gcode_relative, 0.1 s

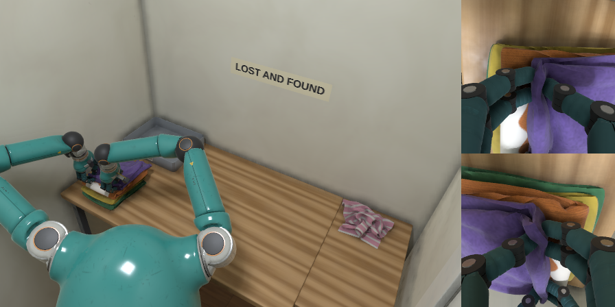R 492 182 886, 33 11 -94, -87 42 -26, 1, tips 0 -8 142, 12 10 145, -12 10 145. L 537 282 887, 29 0 -96, 87 -43 26, 3, tips 0 10 144, 12 -10 145, -12 -10 145. Base. Camera -528 -243 1885, 78 -2 -63, 0 -100 4

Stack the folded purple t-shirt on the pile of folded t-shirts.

T1 G91 G1 X1.1 Y-0.2 Z2.8 A-0.2 B0.5 C0.0 S0.0
T2 G91 G1 X1.5 Y-0.4 Z2.8 A0.0 B0.0 C0.0 S0.0
